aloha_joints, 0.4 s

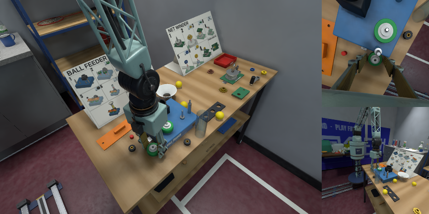R joints -5 55 115 0 11 -10, 714 56 28, 0 0 -100, 25 -97 0, 70. Torso joints 255. Base. Camera 525 -275 626, 44 57 -70, 74 -67 -8
[-0.081, 0.957, 2.001, 0.000, 0.184, -0.170, 0.40, 0.255, 0.000, 0.000, 0.000]

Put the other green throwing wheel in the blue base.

[-0.082, 0.958, 2.002, 0.000, 0.182, -0.169, 0.26, 0.255, 0.000, 0.000, 0.000]
